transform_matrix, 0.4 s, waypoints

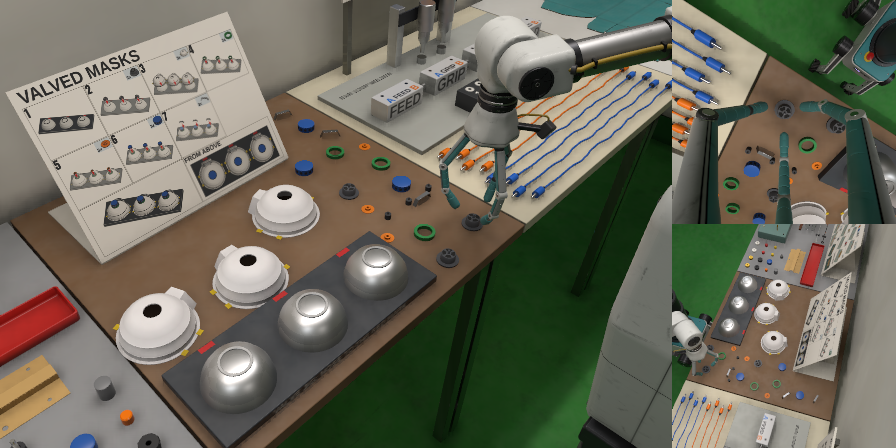R 405 -345 43, 0 0 -100, 0 100 0, 56, tips 0 -35 200, 30 17 200, -29 17 200. Base. Camera 11 396 719, 53 -53 -67, -71 -71 0
matrix: -1.000 -0.001 -0.004 0.405 -0.001 1.000 -0.002 -0.345 0.004 -0.001 -1.000 0.043; gripper: 0.056; thumb: 0.000 -0.035 0.200; index: 0.030 0.017 0.200; middle: -0.029 0.017 0.200
base: 0.000 0.000 0.000

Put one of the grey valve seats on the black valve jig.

matrix: -1.000 -0.001 -0.003 0.404 -0.001 1.000 0.002 -0.344 0.003 0.002 -1.000 0.042; gripper: 0.047; thumb: 0.000 -0.031 0.200; index: 0.026 0.016 0.200; middle: -0.026 0.015 0.200
